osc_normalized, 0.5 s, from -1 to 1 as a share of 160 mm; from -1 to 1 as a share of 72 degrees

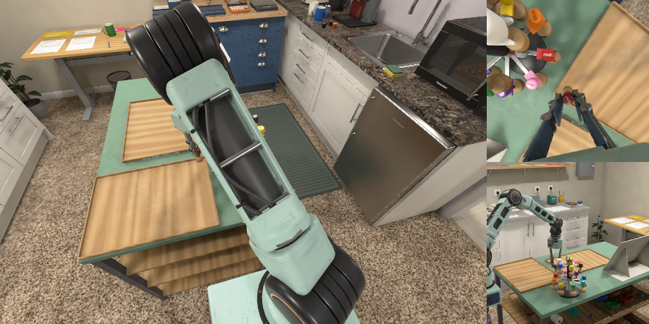R 576 139 121, 0 0 -100, -74 67 0, 25. Base. Head -15 50. Camera -5 115 703, 62 -17 -77, -26 -97 0

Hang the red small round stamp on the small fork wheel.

[0.251, -0.118, 0.513, 0.002, 0.000, -0.070, 0.70, 0.000, 0.000, 0.000, 0.000, 0.000]
